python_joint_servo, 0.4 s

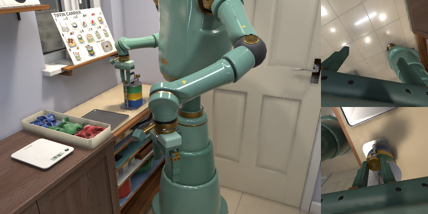R joints -28 34 11 119 71 -111 10, 214 -398 976, 0 0 -100, 57 -82 0, 27. L joints 24 63 -37 77 94 -88 29, 383 524 1009, 0 0 -100, 0 -100 0, 110. Torso joints 558. Base. Camera 660 1142 1489, -36 -84 -40, -91 41 -3
right.servo_j([-0.494, 0.595, 0.192, 2.082, 1.244, -1.941, 0.167])
right.gripper.move(0.027)
left.servo_j([0.415, 1.107, -0.644, 1.340, 1.641, -1.543, 0.512])
left.gripper.move(0.110)
torso.move(0.558)
base.move(0.000, 0.000, 0.000)

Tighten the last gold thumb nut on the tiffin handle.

right.servo_j([-0.444, 0.410, 0.292, 2.090, 1.207, -2.097, 1.010])
right.gripper.move(0.022)
left.servo_j([0.416, 1.108, -0.644, 1.340, 1.643, -1.544, 0.512])
torso.move(0.557)
